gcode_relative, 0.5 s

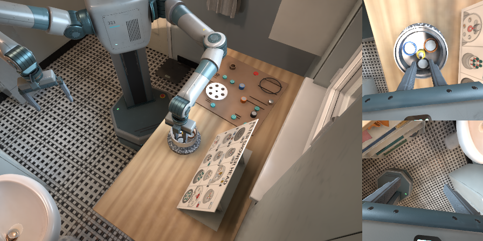R 447 -405 250, 0 0 -100, 0 -100 0, 128. L 715 87 70, 0 1 -100, 75 67 0, 36. Base. Camera 1245 -96 1088, -52 18 -84, 35 94 -1

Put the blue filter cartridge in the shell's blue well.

T2 G91 G1 X-1.6 Y4.4 Z47.0
